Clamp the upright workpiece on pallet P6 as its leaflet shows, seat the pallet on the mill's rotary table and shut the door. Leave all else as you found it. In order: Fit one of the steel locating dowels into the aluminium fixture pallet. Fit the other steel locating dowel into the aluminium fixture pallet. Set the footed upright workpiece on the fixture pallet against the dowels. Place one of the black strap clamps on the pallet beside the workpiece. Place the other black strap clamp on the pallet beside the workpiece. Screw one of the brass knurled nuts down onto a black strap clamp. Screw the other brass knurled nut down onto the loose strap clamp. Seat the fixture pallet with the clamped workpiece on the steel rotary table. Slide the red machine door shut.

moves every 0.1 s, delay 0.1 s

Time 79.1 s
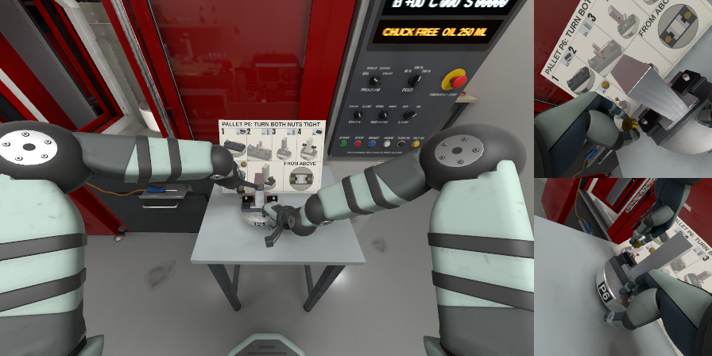C543 R500633337483598511454482587023t513515605i513565605m505536562r491534555e562535297 L477617356499600499500499400011t513479604i514447605m506462552r492464547e432533294 E500543

Ri500497500
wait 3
Ri500497501
hold
hold
L501501501
Ri500496501 L503502501499500500500
L505502501
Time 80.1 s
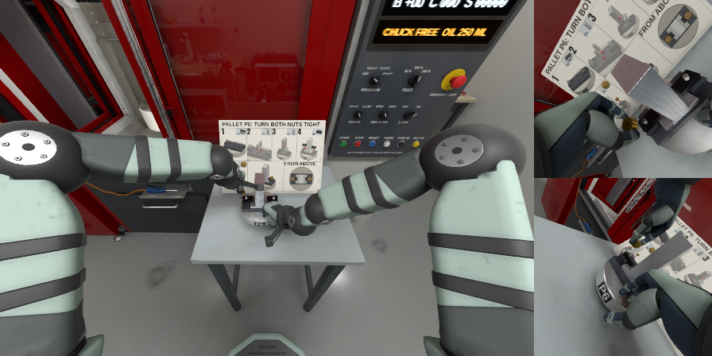C543 R500633337483598511454482587023t513515605i513564605m505536562r491534555e562536297 L477617356499600499500499400011t513479604i514447605m506462552r492464547e432534294 E500543

L505502501
L505502501499500500500
Ri500496500 L505502501
L504503501
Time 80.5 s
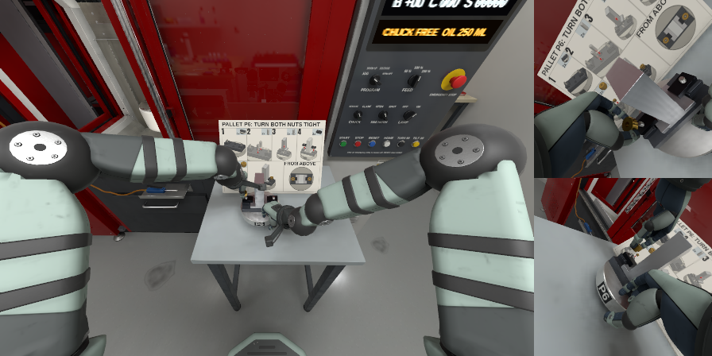C543 R500633337483598511454482587022t513515605i512564606m505536562r491534555e562535297 L479618356499600498500498400011t513479604i514447605m506462552r492464547e434534295 E500543

Ri500496499 L503504501
L502504501
L501504501
L500504500
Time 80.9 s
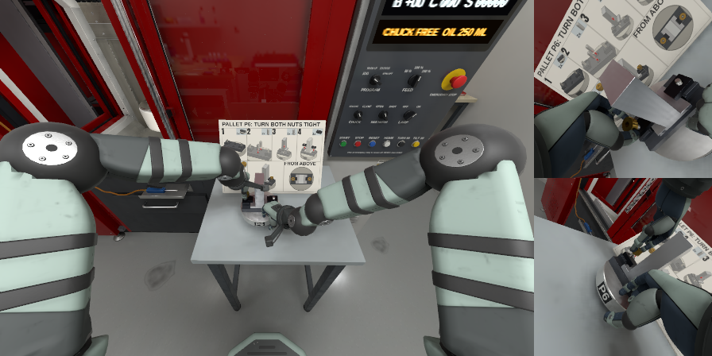C543 R500633337483598511454482587022t513515605i513564605m505536562r491534555e562535297 L480619357499600497500497400011t513479604i514447605m506462552r492464547e435535296 E500543

L500504500
L500503500
hold
hold
